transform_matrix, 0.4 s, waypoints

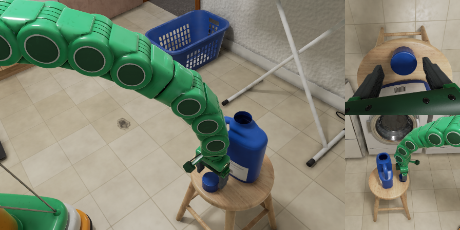R 769 200 509, -1 0 -100, -80 60 0, 79. Camera 770 -301 1309, -15 68 -71, 99 12 -8
matrix: -0.599 -0.801 -0.005 0.769 -0.801 0.599 0.001 0.200 0.002 0.005 -1.000 0.509; gripper: 0.079

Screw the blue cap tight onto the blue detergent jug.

matrix: -0.600 -0.800 0.001 0.770 -0.800 0.600 0.003 0.200 -0.003 0.001 -1.000 0.471
